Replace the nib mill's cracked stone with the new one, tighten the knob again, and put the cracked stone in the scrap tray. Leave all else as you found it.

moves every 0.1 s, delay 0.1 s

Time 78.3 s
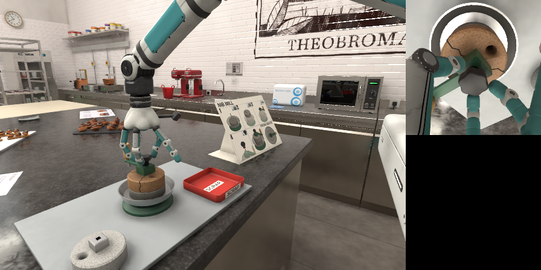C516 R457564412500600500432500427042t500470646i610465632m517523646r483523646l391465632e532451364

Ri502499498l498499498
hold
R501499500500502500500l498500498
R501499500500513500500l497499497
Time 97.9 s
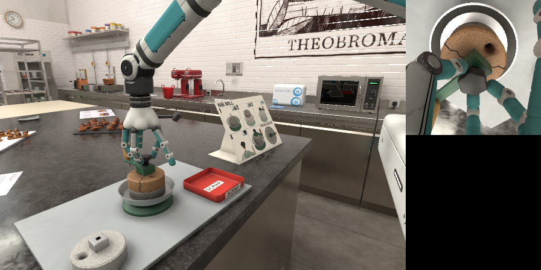C516 R457564412500600501424501435035t500475647i596469641m515521647r485521648l404469642e532450364

hold
Ri507498496l493498495
Rt500499500i511496493m501501500r499501499l489496492
Rt500499500i512496492l488496491
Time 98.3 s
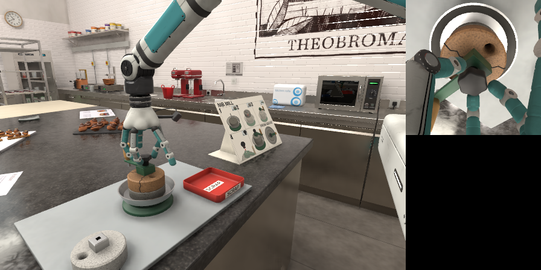C516 R457564412500600501424501435041t500472646i602467638m516523647r483523647l399467638e532450364

Ri509497492l490497492
Rl493498494
Ri504499496
Ri502499498
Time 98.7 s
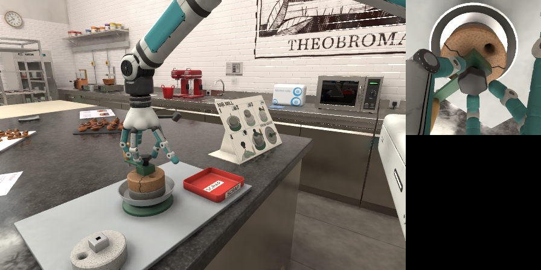C516 R457564412500600501424501435042t500471647i608465634m517523647r483523646l388464630e532450364

hold
R501499500500503500500
R501499500500514500500
R501499500500525500500
R501499500500529500500
